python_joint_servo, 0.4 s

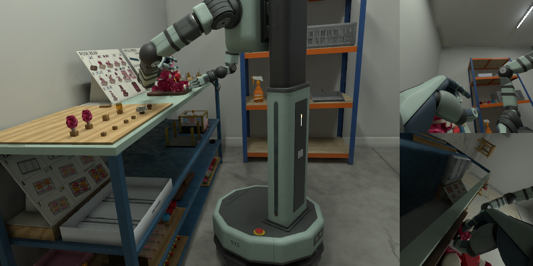R joints 90 16 6 88 -70 6 -166, 513 -48 809, 83 46 -31, -49 87 0, 10, tips 13 23 105, 13 55 105, 5 37 62, -8 34 56. L joints 56 40 88 72 -39 -61 -55, 488 65 947, -32 -93 -21, -49 35 -80, 13, tips 12 -21 104, 13 -58 105, 5 -36 62, -8 -34 55. Torso joints 712. Base. Camera -673 1115 1026, 67 -69 -28, -73 -68 -7
right.servo_j([1.567, 0.275, 0.098, 1.534, -1.220, 0.101, -2.891])
right.gripper.move(0.010)
right.move_thumb(0.013, 0.023, 0.105)
right.move_index(0.013, 0.055, 0.105)
right.move_middle(0.005, 0.037, 0.062)
right.move_ring(-0.008, 0.034, 0.056)
left.servo_j([0.984, 0.704, 1.544, 1.259, -0.683, -1.071, -0.957])
left.gripper.move(0.013)
left.move_thumb(0.012, -0.021, 0.104)
left.move_index(0.013, -0.058, 0.105)
left.move_middle(0.005, -0.036, 0.062)
left.move_ring(-0.008, -0.034, 0.055)
torso.move(0.712)
base.move(0.000, 0.000, 0.000)

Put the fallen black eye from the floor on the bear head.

right.servo_j([1.553, 0.263, 0.116, 1.482, -1.202, 0.098, -2.854])
right.gripper.move(0.011)
right.move_thumb(0.013, 0.024, 0.104)
right.move_middle(0.005, 0.036, 0.063)
right.move_ring(-0.008, 0.033, 0.056)
left.move_index(0.012, -0.057, 0.105)
